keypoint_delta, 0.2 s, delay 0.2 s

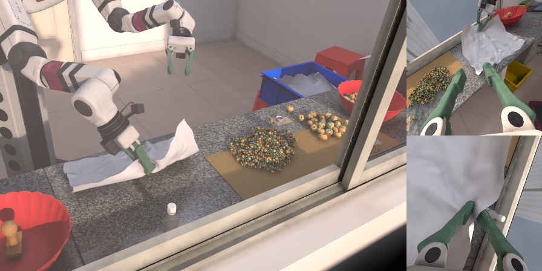R -91 575 706, 56 83 0, 59 -39 -71, 1. L -38 490 1088, 0 41 -91, -100 0 0, 36. Camera 1433, 4 56 83, 100 -8 0

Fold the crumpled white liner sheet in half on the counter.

R495545495520489485513489492 L500500500
